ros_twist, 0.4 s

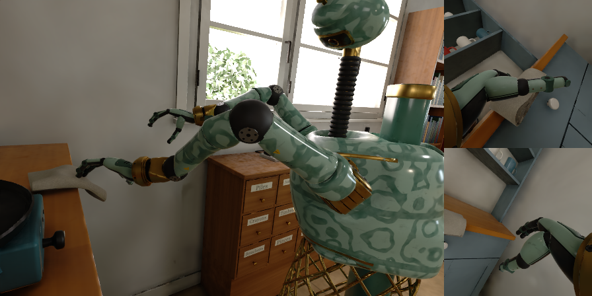R 556 -39 948, 55 35 -76, 82 -2 58, 66, tips 13 0 105, 18 78 106, 3 79 105. L 598 200 850, 65 7 -75, -75 -8 -66, 72, tips 82 1 77, 18 -82 105, 3 -85 105. Camera 217 682 1088, 19 -96 -22, -98 -21 7

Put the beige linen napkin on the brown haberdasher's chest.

right_twist: {linear: {x: -0.003, y: 0.058, z: -0.025}, angular: {x: -0.20, y: -0.20, z: 0.55}}
right_gripper: {position: 0.047}
right_thumb: {thumb_x: 0.000, thumb_y: 0.013, thumb_z: 0.001}
right_index: {index_x: 0.000, index_y: -0.001, index_z: 0.000}
right_middle: {middle_x: 0.000, middle_y: -0.008, middle_z: 0.000}
left_twist: {linear: {x: -0.021, y: 0.016, z: 0.036}, angular: {x: 0.09, y: -0.62, z: 0.06}}
left_gripper: {position: 0.065}
left_thumb: {thumb_x: -0.098, thumb_y: -0.025, thumb_z: 0.019}
left_index: {index_x: 0.000, index_y: 0.015, index_z: -0.001}
left_middle: {middle_x: -0.001, middle_y: -0.029, middle_z: 0.000}
